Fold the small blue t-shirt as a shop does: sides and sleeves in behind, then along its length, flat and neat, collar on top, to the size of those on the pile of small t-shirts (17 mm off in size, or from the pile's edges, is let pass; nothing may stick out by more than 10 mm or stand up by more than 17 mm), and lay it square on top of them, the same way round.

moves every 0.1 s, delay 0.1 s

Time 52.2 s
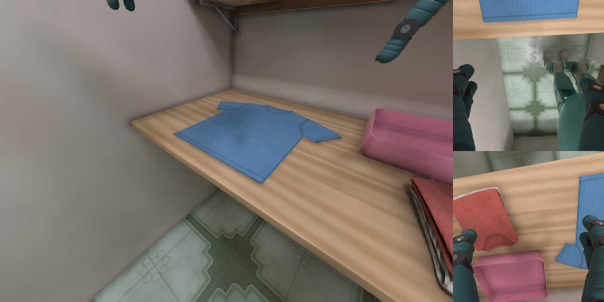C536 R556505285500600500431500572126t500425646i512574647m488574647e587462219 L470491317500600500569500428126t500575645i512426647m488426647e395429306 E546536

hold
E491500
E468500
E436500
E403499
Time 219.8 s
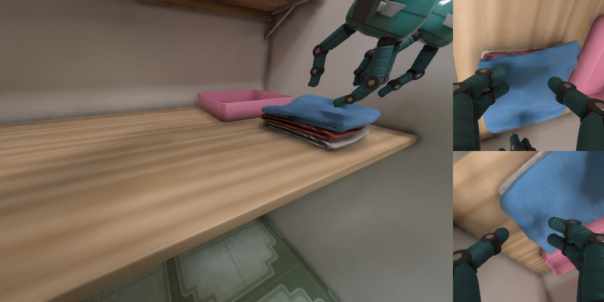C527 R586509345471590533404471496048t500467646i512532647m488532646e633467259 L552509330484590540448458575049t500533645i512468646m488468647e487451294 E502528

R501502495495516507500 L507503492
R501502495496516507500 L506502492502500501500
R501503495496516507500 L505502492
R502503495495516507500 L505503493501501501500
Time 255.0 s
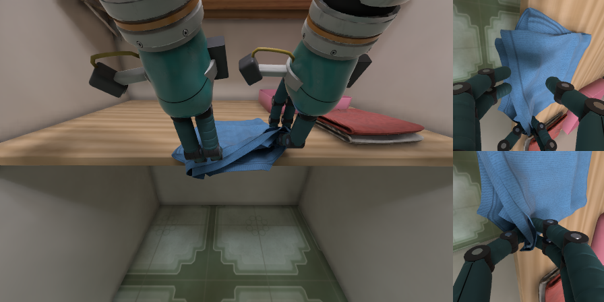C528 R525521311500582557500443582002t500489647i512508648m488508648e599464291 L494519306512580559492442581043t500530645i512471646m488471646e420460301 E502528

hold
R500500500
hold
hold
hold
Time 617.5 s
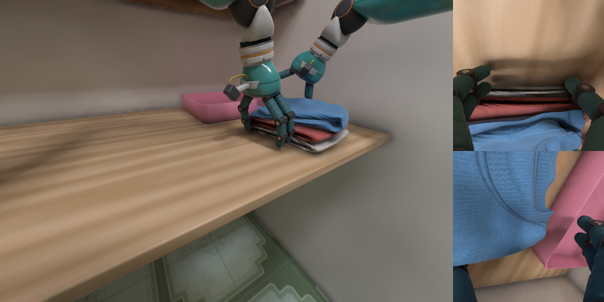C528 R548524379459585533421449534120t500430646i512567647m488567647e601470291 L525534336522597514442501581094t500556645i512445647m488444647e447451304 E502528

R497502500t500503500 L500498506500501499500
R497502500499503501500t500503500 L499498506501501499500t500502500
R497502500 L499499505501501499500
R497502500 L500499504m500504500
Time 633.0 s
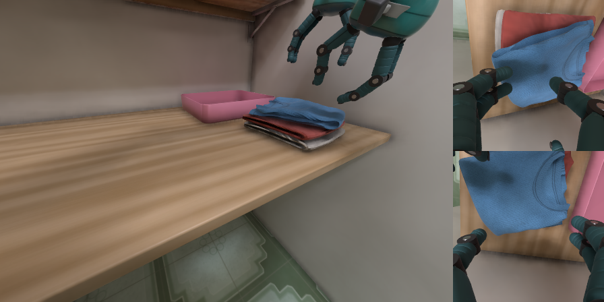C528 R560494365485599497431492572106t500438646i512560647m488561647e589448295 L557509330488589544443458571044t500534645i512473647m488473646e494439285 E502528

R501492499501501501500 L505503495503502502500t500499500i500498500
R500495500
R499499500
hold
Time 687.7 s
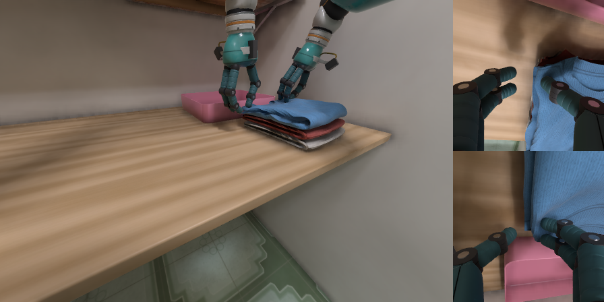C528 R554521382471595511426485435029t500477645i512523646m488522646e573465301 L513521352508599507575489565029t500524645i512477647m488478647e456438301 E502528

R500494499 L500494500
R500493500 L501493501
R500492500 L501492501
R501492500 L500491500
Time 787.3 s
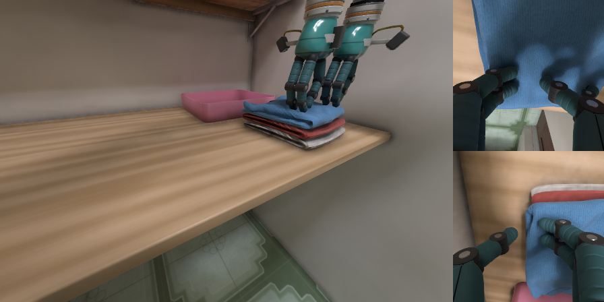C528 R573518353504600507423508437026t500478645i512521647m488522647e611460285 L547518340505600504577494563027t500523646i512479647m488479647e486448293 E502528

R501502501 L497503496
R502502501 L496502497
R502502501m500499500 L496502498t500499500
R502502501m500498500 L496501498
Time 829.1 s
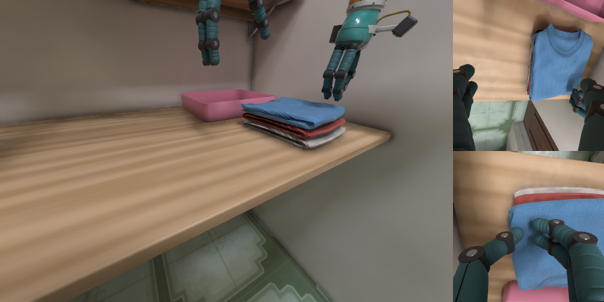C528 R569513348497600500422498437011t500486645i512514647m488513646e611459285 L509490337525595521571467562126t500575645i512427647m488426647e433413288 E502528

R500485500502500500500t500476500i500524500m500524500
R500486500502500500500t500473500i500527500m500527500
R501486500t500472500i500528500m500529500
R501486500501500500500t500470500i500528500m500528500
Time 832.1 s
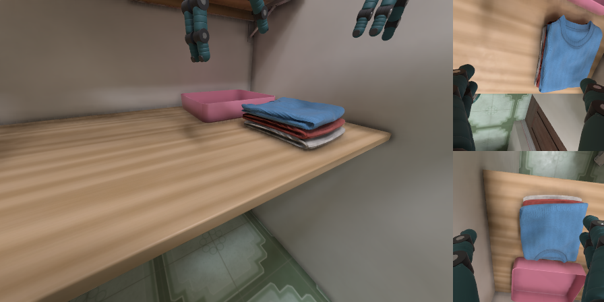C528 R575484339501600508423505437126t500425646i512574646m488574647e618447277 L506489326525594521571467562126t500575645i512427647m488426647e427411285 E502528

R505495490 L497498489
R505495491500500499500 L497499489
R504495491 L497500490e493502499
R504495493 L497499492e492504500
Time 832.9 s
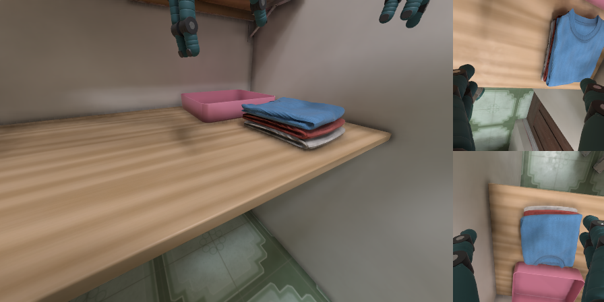C528 R579481333503600507423507437126t500425646i512574646m488574647e621445273 L504488320525594521571467562126t500575645i512427647m488426647e422411283 E502528

hold
hold
hold
hold
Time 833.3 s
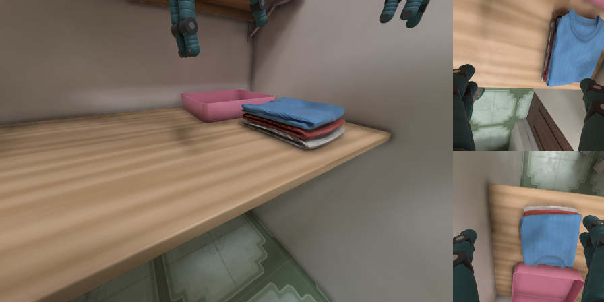C528 R579481333503600507423507437126t500425646i512574646m488574647e621444273 L504488320525595521571467562126t500575645i512427647m488426647e422411283 E502528

hold
hold
hold
hold
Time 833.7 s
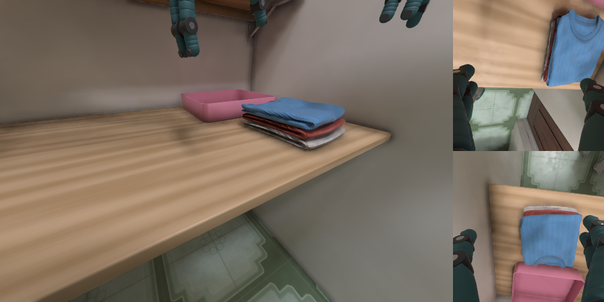C528 R579481333503600507423507437126t500425646i512574646m488574647e621444273 L504488320525595521571467562126t500575645i512427647m488426647e422411283 E502528

done
